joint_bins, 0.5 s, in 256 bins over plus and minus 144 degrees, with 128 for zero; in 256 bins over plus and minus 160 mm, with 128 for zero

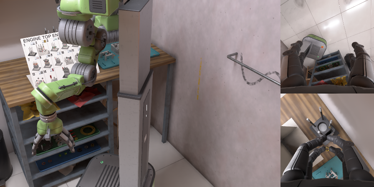R joints 44 5 94 13 59 -119 81, 519 -509 1055, 39 6 -92, 17 -99 1, 0, tips 18 -7 146, 18 6 146, -18 12 146, -18 -12 146. L joints 87 -59 89 80 123 144 -122, 96 468 924, 0 0 -100, 93 37 0, 126, tips 18 74 147, 18 -74 147, -18 -74 147, -18 74 147. Torso joints 729. Base. Camera -445 1278 1782, 20 -82 -54, -97 -25 2

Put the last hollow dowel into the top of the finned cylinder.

123 130 126 127 126 130 131 0 128 128 128 128 128 128 128 128 128 128 128 128 128 128 128 128 128 128 128 255 128 128 128 128 128 128 128 128 128 128 128 128 128 128 128 128
